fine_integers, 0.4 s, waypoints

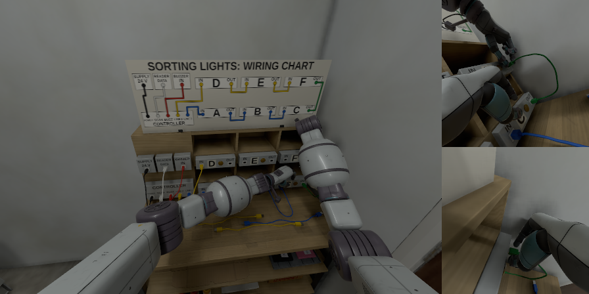R 868 -488 239, 26 -3 -97, 1 -100 3, 12, tips 21 35 153, 23 82 155, 9 54 92. L 840 -375 110, 41 -56 -73, -39 61 -69, 11, tips 22 -36 153, 24 -80 155, 9 -55 93. Base. Head 0 29. Camera 157 0 694, 88 0 -48, 0 -100 0
86781,-48789,23907,30824,238,4070,1211,2114,3511,15319,2286,8172,15510,897,5353,9185,84031,-37537,10968,-7874,25939,-10201,1063,2161,-3605,15335,2351,-7960,15468,858,-5456,9271,0,0,0,-12,5007

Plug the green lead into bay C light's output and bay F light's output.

86628,-48758,23840,30700,359,4954,1194,2134,3465,15314,2286,8076,15510,798,5440,9244,84028,-37543,10956,-7874,25941,-10201,1068,2164,-3564,15326,2342,-7948,15467,857,-5460,9286,0,-2,2,-12,5011
